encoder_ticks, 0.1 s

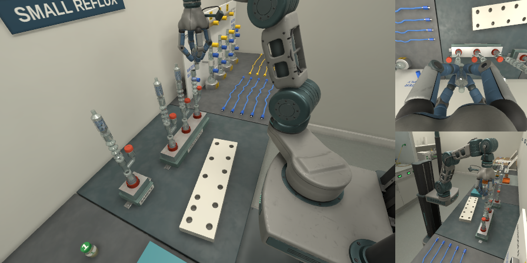R joints 54 -39 18 61 2 101 -63, 532 -238 371, 0 1 -100, 70 71 0, 19, tips 0 -18 157, 19 0 157, 0 20 157, -19 0 157. Torso joints 593. Base. Camera 193 390 604, 38 -65 -66, -89 -45 -7
2661,1610,2253,2743,2069,3200,1336,19,0,-18,157,19,0,157,0,20,157,-19,0,157,593,0,0,2048

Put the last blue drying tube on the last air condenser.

2612,1688,2328,2615,2046,3250,1329,4,0,-9,153,4,0,150,0,6,150,-3,0,150,593,0,0,2048
